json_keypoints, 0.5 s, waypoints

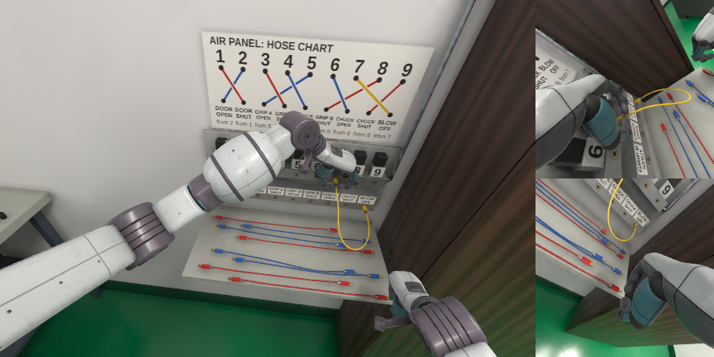R 714 -282 49, 14 -13 -98, 96 28 10, 3, tips 24 41 134, 27 75 136, 9 54 92. L 908 -24 216, 27 0 -96, -49 86 -14, 0, tips 26 -44 134, 34 -71 136, 8 -56 79. Base. Camera 276 -102 708, 70 35 -63, 48 -88 4
{"right": {"points": [696.8, -266.7, 166.9, 702.9, -285.2, 47.9, 725.0, -278.7, 50.3], "thumb": [24.2, 41.4, 133.6], "index": [26.6, 75.5, 136.0], "middle": [8.8, 54.5, 92.3]}, "left": {"points": [875.2, -23.8, 331.2, 902.7, -15.0, 214.3, 912.5, -32.2, 217.0], "thumb": [26.0, -43.6, 134.1], "index": [33.8, -71.3, 135.8], "middle": [8.4, -55.6, 78.9]}, "base": [0.0, 0.0, 0.000]}

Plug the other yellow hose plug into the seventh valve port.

{"right": {"points": [696.7, -267.0, 167.4, 703.0, -285.4, 48.4, 725.1, -279.0, 50.8], "thumb": [24.1, 41.0, 133.5], "index": [26.7, 75.3, 136.4], "middle": [8.8, 54.8, 91.9]}, "left": {"points": [869.9, -29.5, 332.0, 889.9, -22.1, 213.3, 901.7, -42.7, 216.4], "thumb": [25.0, -40.3, 133.1], "index": [28.3, -75.7, 135.3], "middle": [8.4, -54.5, 91.6]}, "base": [-0.1, -0.1, 0.000]}
